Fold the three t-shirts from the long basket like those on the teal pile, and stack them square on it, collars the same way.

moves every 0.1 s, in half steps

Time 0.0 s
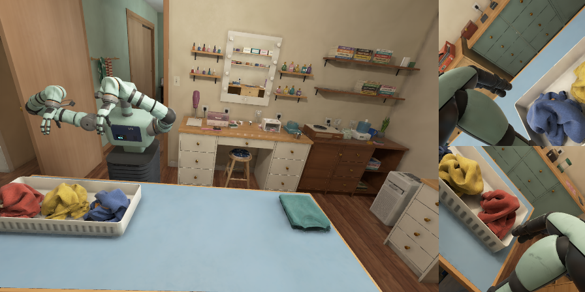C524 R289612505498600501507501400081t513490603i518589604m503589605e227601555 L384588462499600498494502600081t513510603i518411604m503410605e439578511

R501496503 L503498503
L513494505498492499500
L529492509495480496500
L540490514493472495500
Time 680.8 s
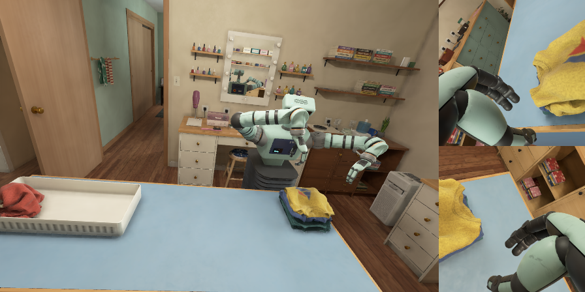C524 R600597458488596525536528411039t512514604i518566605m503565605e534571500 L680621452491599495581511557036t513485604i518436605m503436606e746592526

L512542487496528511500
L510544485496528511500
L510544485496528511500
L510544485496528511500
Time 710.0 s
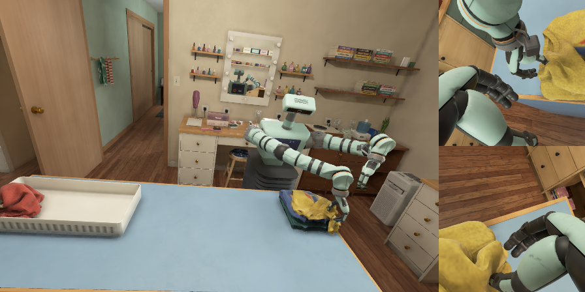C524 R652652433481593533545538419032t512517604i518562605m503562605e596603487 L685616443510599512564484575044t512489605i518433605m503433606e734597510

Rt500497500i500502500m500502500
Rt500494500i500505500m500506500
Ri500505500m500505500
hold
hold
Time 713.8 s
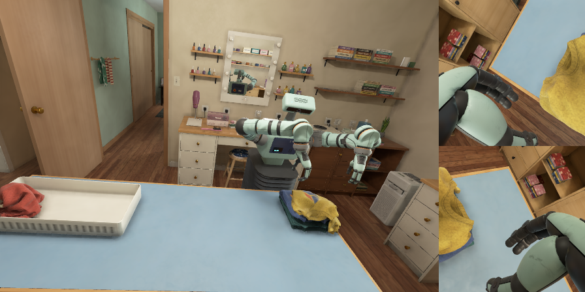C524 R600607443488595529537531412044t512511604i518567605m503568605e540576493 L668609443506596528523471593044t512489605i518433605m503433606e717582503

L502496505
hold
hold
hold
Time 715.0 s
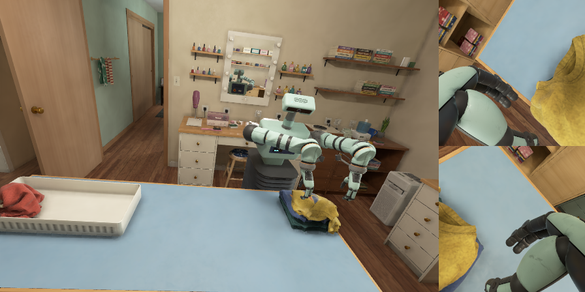C524 R611628438500592539500539408046t513510604i518569605m503569605e551581488 L663627435504592538512462591046t513490605i518431605m503431606e708590496

R523550490504528500500 L485544479505492498500
R523550490504528501500t500499500i500501500m500501500 L484544481506492500500m500499500
R523548490504528501500 L486542481506492500500
R521546491504526500500 L487540484504494500500
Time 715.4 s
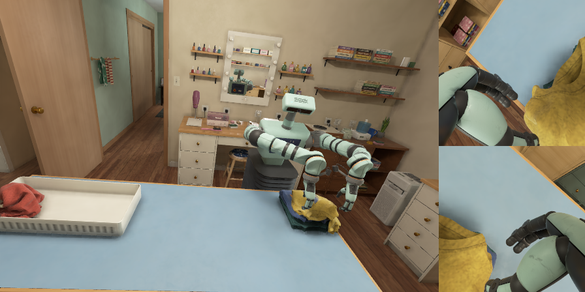C524 R617640434508591542480542412048t513509604i518570605m503570605e559586485 L659638431502590544507456590048t513491605i518431605m503430606e700595493

R512536498502516501500 L492532493
R503526503 L497524503498498499500
R502522505498500499500 L497520507
R500522506 L500520506
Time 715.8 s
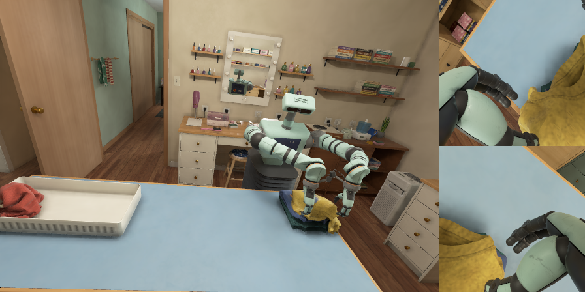C524 R619647434510590542476543413048t513509604i518570605m503570605e561589484 L658644430502590543505457590048t513491605i518431605m503430606e698599492

R500522504 L500520504
R500522504 L500520504
R500522504 L498520506
R500520504 L498522506
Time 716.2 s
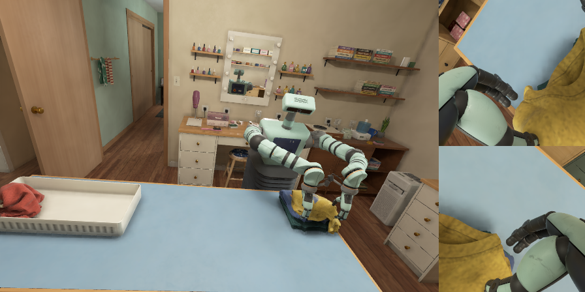C524 R619652435510590542476543413048t513509604i518570605m503570605e561592483 L658649431502590543505457590048t513491605i518431605m503430606e699602492

R500520504 L500520506
R500520504 L500518506
R500512504 L499510504
hold
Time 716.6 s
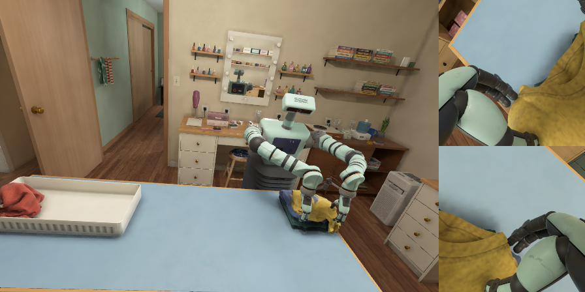C524 R619656435510590542476543413048t513509604i518570605m503570605e561594483 L658653431502590543505457590048t513491605i518431605m503430606e700604492

R499496502
L500496504
Rt500503500i500497500m500497500 Lt500497500i500503500m500503500
Rt500505500m500499500 Lt500495500m500502500
Rt501518497i500489499m500494499 Lt501482498i500511499m500506499
Rt500503500i500498500m500499500 Lt500498500i500502500m500502500
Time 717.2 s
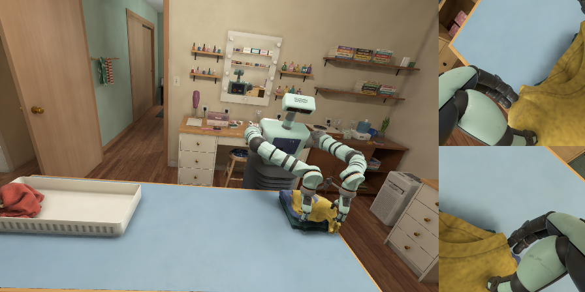C524 R619656435510590542476543413038t513516604i518565605m503567605e561595483 L658653431502590543506457590038t513484605i518435605m503433605e700604492

Rt501512498i500491499m500494499 Lt501486497i500510498m500507498
Rt499497501i500499500m500499500 Lt502476492i500518495m500512497
Rt500501500i500498500 Lt502475491m500512497
Rt499495501i500502501m500498501 Lt501488496i499509498m500508499
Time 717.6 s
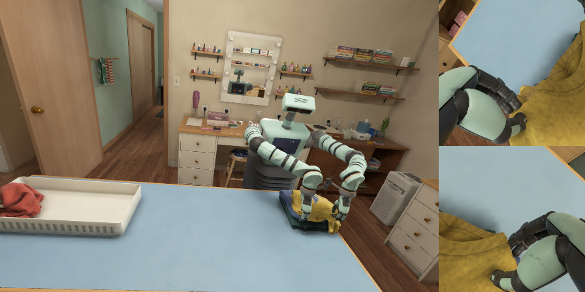C524 R619656435510590542476543413029t513520604i518560605m503564604e561595483 L658653431502590543506457590002t514463599i518452602m503445603e700604492

Rt500500501i500499501m500498501 Lt500500501i500501501m500503501
Ri500497500m500496500 Lt499504502i500500501
Rt500502500m500495500 Lt499505503i500499501m500500501
Rt500508498i500494498m500497499 Lt499505503i500499501
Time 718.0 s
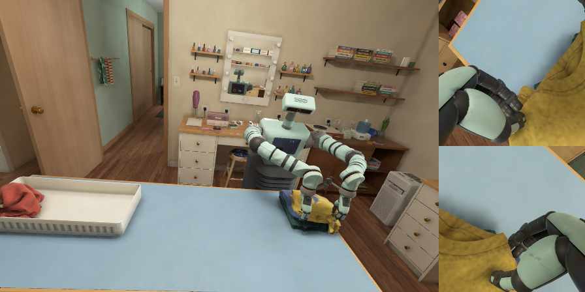C524 R619656435510590542476543413027t513520605i518559605m503560605e561595483 L658653431502590543506457590004t514466601i518451603m503448604e700604492

Rt501516496i500489498m500495499 Lt500505502i500498501m500500501
Rt502519494i500488497m500495498 Lt500504501i500499501
Rt502518493i499488496m500493498 Lt500503501m500501501
Rt503524488i499484493m501490497 Lt500503501i500499501m500500501
